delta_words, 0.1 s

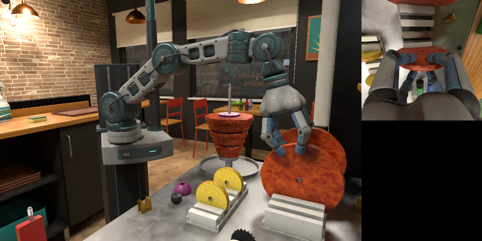R 283 191 603, 22 97 -14, 19 -18 -96, 41, tips 0 -30 157, 30 0 158, 0 30 157, -30 0 158. Base. Camera 382, 0 19 98, 100 3 0

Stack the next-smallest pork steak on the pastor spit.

R right 2 down 5 near 1 tipaway 0 open 1t500500500i500500500r499500500 B500500500
